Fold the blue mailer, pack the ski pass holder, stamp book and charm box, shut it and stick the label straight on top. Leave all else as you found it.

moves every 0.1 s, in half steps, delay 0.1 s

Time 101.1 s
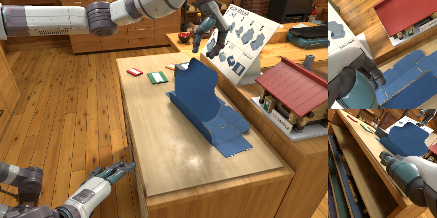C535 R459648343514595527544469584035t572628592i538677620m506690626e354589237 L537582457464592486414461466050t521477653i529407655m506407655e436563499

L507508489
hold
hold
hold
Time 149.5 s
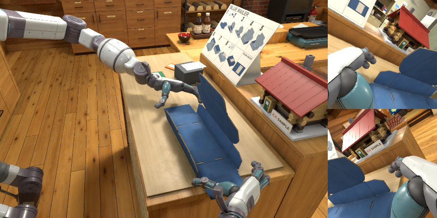C535 R543641368472538588595500530119t522462635i530654635m506656635e422633295 L517641456527537411404500471119t521540633i530346635m505345636e383589552

R489510534t500499499i500501500m500501501 L510508464t500494504i500504502m500503502
R492508530m500500501 L509508468t500499500i501500500m501500500
R494506523 L508506477m500499500
R496502514 L504502486i500498499
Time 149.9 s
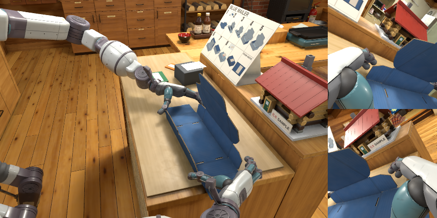C535 R541643374472538588596500530119t521463635i530653636m506655637e421636297 L519643449527537411404500471119t522536636i530348637m506347638e388588549

Rt501500500 Lm500499500
hold
Rt502501501
Lt502499502
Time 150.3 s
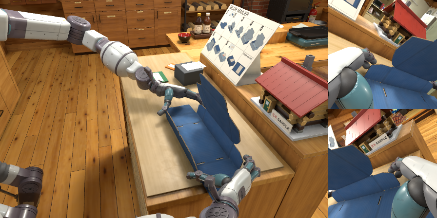C535 R541643375471538588595500531119t520461634i530654636m506655637e421636297 L519643448526538411404500472119t520539634i530347636m506345637e389589548

R502502506t502500500i500496503m500496503 L502500493t501498504i500503503m500504503
R504502505500502500500t501500500i500493506m500493506 L503500491500496500500t501496506i500506506m500507506
R502502508i500490508m500490508 L505500490t501500499i500509508m500510508
R500500508i500489509m500489509 Li500511508m500511508
